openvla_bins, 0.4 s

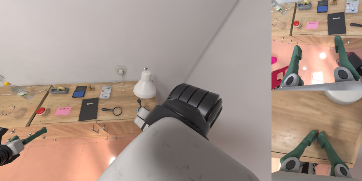R 47 172 810, -3 11 99, 100 -4 3, 7. L -511 215 437, -25 -9 96, 94 -27 22, 100. Camera 777, 0 -58 -81

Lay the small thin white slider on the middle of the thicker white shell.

153 133 124 128 128 128 22 128 128 128 128 128 128 255
